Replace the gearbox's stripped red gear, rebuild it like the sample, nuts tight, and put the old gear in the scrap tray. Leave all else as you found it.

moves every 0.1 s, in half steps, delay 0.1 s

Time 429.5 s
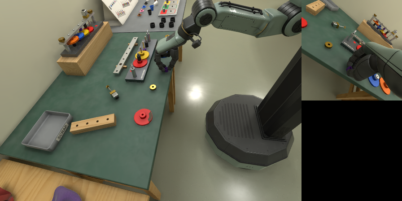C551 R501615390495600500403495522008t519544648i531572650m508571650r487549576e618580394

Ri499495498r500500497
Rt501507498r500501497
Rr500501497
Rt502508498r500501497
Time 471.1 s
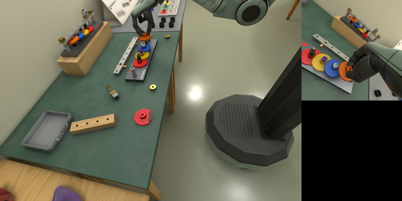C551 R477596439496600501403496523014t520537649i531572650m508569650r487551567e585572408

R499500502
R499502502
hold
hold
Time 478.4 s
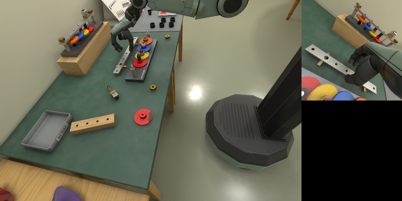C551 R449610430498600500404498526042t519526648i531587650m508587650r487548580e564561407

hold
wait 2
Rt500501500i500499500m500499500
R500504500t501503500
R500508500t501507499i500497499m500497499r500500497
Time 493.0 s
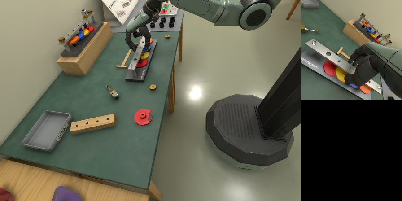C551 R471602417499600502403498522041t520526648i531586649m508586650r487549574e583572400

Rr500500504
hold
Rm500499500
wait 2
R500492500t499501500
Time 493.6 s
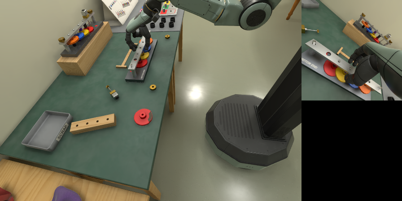C551 R471602417499600502403498522041t520526648i531586650m508585650r487549579e583572400

R500484500
R499472502
R501464503
R506466509
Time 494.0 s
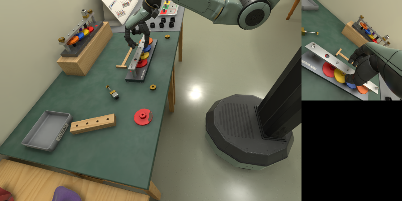C551 R471597417498600502403498522040t519527648i531586650m508585650r487549579e582572401

R516474515i500499500
R526484526
R533496533
R536502536498500499500
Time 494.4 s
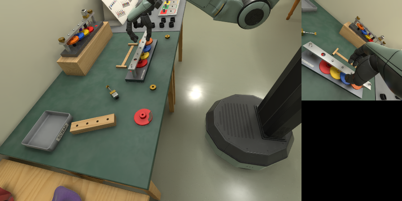C551 R475592421498600502403498522039t519527648i531585650m508585650r487549579e583572402

R538502537t500501500m500499500
R540502538498498499500
R540502538i500499500
R539500539499500497500t500503500i500497500m500499500
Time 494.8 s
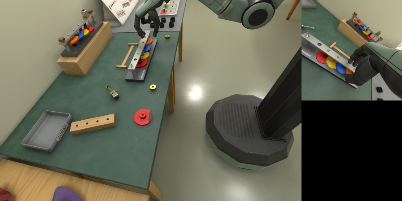C551 R484593429498600501402498521038t519528648i531585650m508585650r487549579e589574404

R539502539499500497500t500501500i500499500
R540502538
R542502539
R539504539498500499500
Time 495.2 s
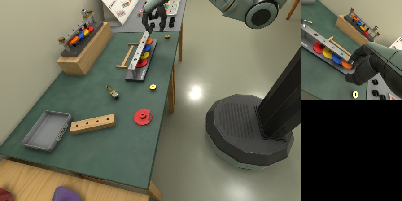C551 R493593438499600500402499521036t519529648i531584650m508584650r487549579e594575406

R536508540
R529516540499498497500
R523520541
R519522544
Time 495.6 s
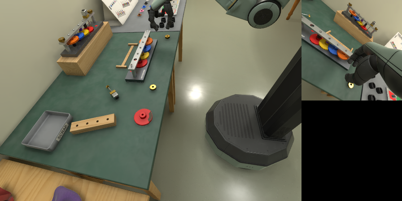C551 R501596447500600499402500520036t519529648i531584650m508584650r487549579e598576408

R517524544
R515524543
R517526540i500499500
R516530534
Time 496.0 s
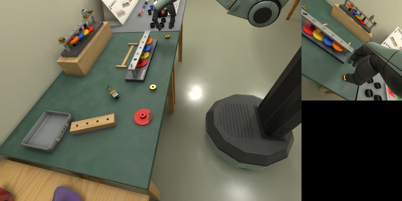C551 R504601457500600499402500520036t519529648i531584650m508584650r487549579e600576410

R512536525
R507538514
R503538507
R501532503
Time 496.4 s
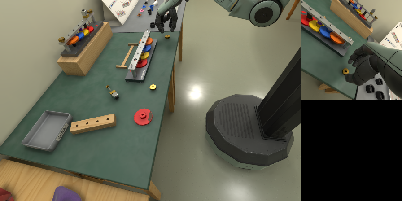C551 R507609462500600499402500520036t519529648i531583650m508584650r487549579e602577410

R500522500
R500510500
hold
hold
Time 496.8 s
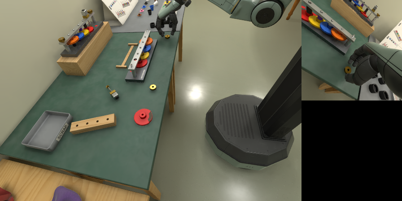C551 R507613462500600499402500520036t519529648i531583650m508584650r487549579e603577409

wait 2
R498502499
hold
R498504499
R501506498
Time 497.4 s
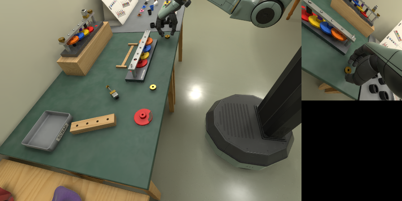C551 R507613462500600500402500520036t519529648i531583650m508584650r487549579e603577409

R501508498i500499500
R500508500t501507499i499496499m500497499r500500499
R500508500t500501500i500499500m500499500r500500501
Rt500504500i500497500m500498500r500499500
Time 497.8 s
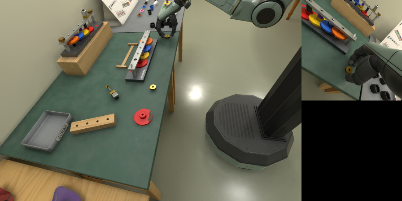C551 R507615462500600500402500520031t520532648i530580650m508582649r487549579e603577409

R498502499t501513497i499494498m499494498r500500498
R498502499t500501500i500499500m500499500r499500500
R499504502t500496501i500503501m500501501r500500501
R501504503t499491502i501505502
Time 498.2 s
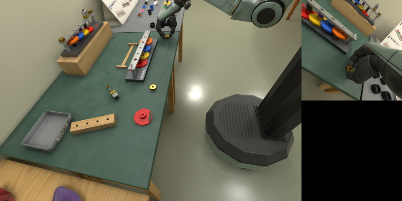C551 R506616461500600500402500520023t520537647i530578649m508579649r486548579e604577409

Rt500495501i500503500
Rt500499500i500501500
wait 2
R500502500t500502500i500497500m500498500
Rt500505500i500494500m500495500
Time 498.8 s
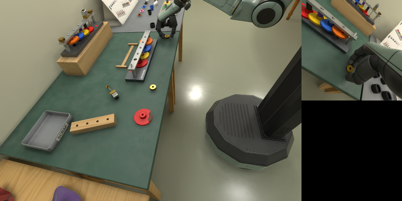C551 R507616462500600500402500520032t520531649i531582650m508581650r487548580e604577409

Rt500505500i500494500m500495500
Rt500505500i500494500m500495500
Rt500501500i500498500m500495500
Rt500499500i500499499m500498500
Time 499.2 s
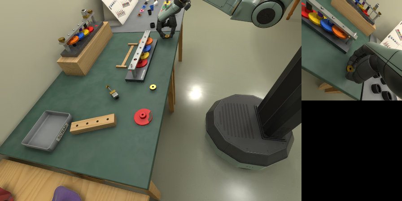C551 R506617462500600500402500520023t520535649i531577651m508576650r487548580e604577409

Rt500504499i500496499m500499499r500500499
Rt501509498i499495499m500498499r500500497
Rm500498499r500500496
Rt501509498i499495499m500497499
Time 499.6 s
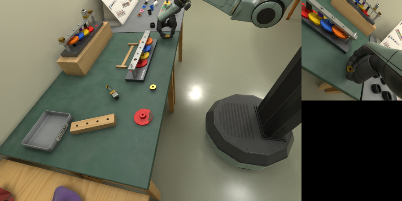C551 R507617462500600500402500520021t520535649i531575650m508575650r487548579e604577409

Rr500500496
hold
Ri499494498r500500497
Rr500501497
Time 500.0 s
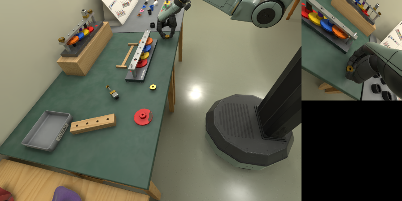C551 R507617462500600500402500520020t520535649i531575651m508575650r487548574e604577409

Rt501509498r500501497
Rr500501497
Rm500497499r500501497
R500498500t501510498
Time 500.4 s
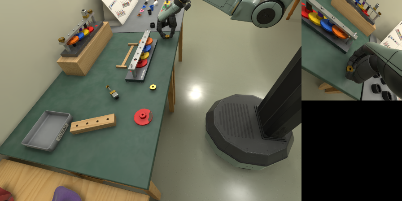C551 R507617462500600500402500520020t520535649i531575650m508575650r487549570e604577409

R500494500r500502498
R497488501m499496498
R496476499t501510497
R497466498i499493498
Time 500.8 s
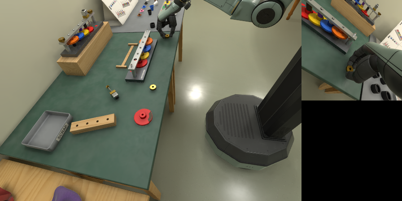C551 R506615462500600500402500520020t520536649i531575650m508574650r487551567e603577409

R495462497t501511497m500497499
R492460495
R492460495
R492460497
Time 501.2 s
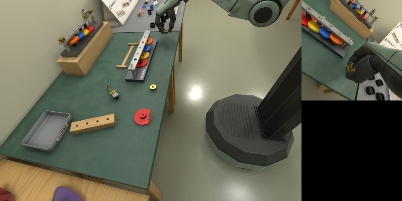C551 R505607461500600500402500521020t520536648i531575650m508574649r487552567e601577410

R491460499
R489458498
R484464495
R478472490
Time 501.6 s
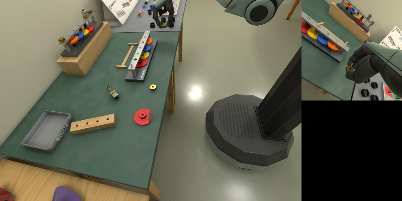C551 R503598460500600500402500521020t520536648i531575650m508574650r487552567e597575413

R468478487
R461482487
R461488487
R462490485
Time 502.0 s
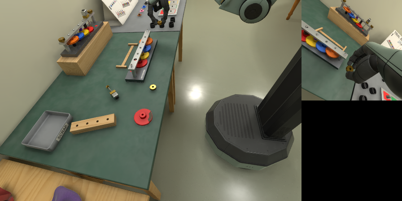C551 R496593458500600500402501521020t520536648i531575650m508574650r487552567e591573414

R462490485
R461490487
R461494487
R460498488
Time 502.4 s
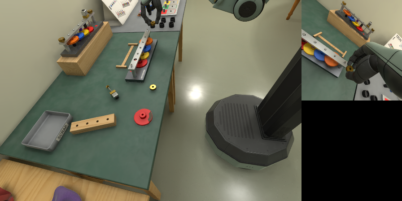C551 R488591455501600500402501520020t520536648i531575650m508574650r487552567e585571415

R466502490
R474506493
R486510496
R497510498
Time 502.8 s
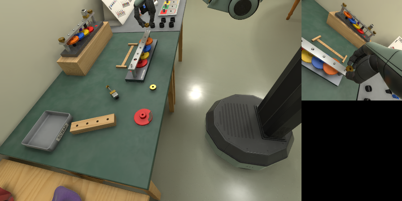C551 R480592453501600500402501520020t520536648i531575650m508574650r487552567e580569416

hold
hold
R500500500
hold
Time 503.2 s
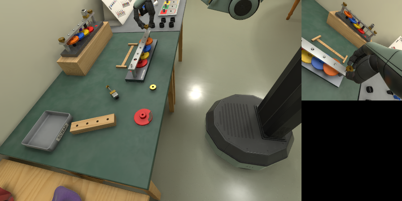C551 R479593452500600500402500520020t520536648i531575650m508574650r487552567e581569415

hold
R501500498
R502502497
hold
R503502499t500510498
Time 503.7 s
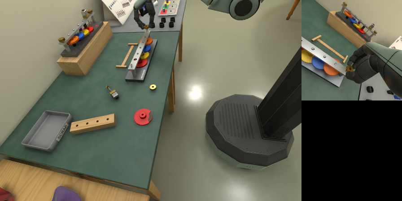C551 R480593452500600500402500520020t520536648i531575650m508574650r487552567e581569415

R500504500
R500504500
R500502500
R500502500
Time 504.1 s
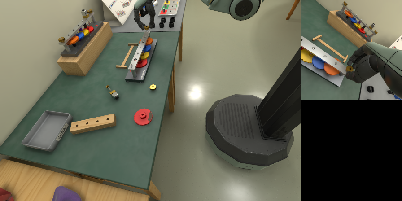C551 R480594452500600500402500520020t519536649i531575650m508574650r487552567e581569415

R500504500
R502504501
R500502500
R500502500
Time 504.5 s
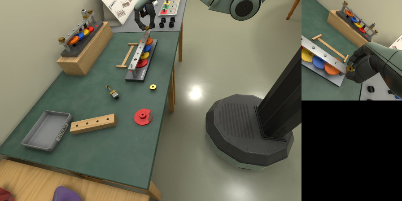C551 R480595452500600500402500520020t519536649i531575650m508574650r487552567e582569415

R500504500
R502506501
R500506500
R500506500
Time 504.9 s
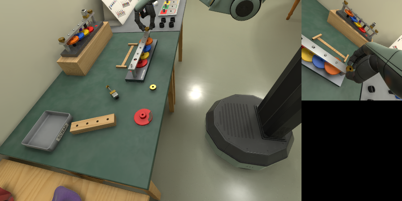C551 R480596452500600499402500520020t519536649i531575650m508574650r487552567e582570415

R500498500
hold
hold
hold
hold
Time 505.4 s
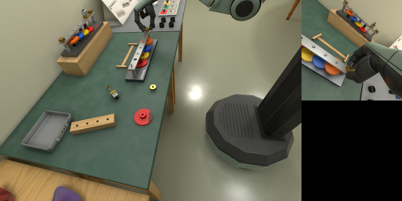C551 R480596452500600500402501520020t519536649i531575650m508574650r487552567e582570415

hold
Rt501512497i499492498
R499498502500506500500t501513496m500495498
R500498500500530500500
R500498500502556501500
R500500500502568501500
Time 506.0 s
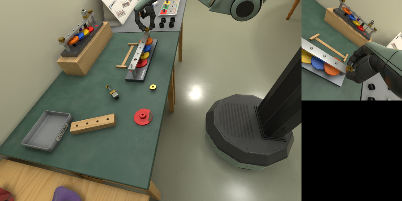C551 R480596452501600499405501530019t519536649i531575650m508574650r487552567e582570413

R500500500500570500500
R500498500500570500500
R500498500500572500500
R500498500501574498500
